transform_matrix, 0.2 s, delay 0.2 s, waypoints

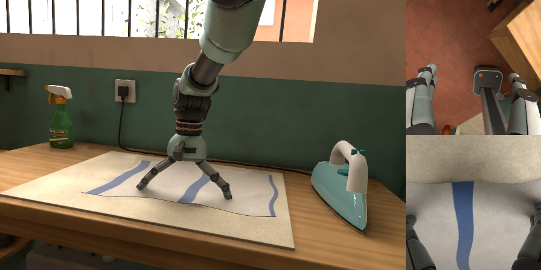R 317 -477 -3, 1 1 -100, 65 76 1, 126, tips 0 -102 125, 12 103 128, -12 102 128. L 545 237 202, 0 0 -100, 0 -100 0, 126, tips 0 75 145, 12 -74 147, -12 -74 147. Camera -226 -174 249, 83 -53 -17, -52 -85 7
right matrix: -0.758 0.652 0.010 0.317 0.653 0.758 0.009 -0.477 -0.002 0.014 -1.000 -0.003; gripper: 0.126; thumb: 0.000 -0.102 0.125; index: 0.012 0.103 0.128; middle: -0.012 0.102 0.128
left matrix: 1.000 -0.001 -0.003 0.545 -0.001 -1.000 0.002 0.237 -0.003 -0.002 -1.000 0.202; gripper: 0.126; thumb: 0.000 0.075 0.145; index: 0.012 -0.074 0.147; middle: -0.012 -0.074 0.147

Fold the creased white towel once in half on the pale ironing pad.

right matrix: -0.755 0.655 0.018 0.288 0.655 0.755 0.017 -0.447 -0.003 0.025 -1.000 -0.003; index: 0.012 0.102 0.129
left matrix: 1.000 -0.001 -0.001 0.544 -0.001 -1.000 0.001 0.237 -0.001 -0.001 -1.000 0.202
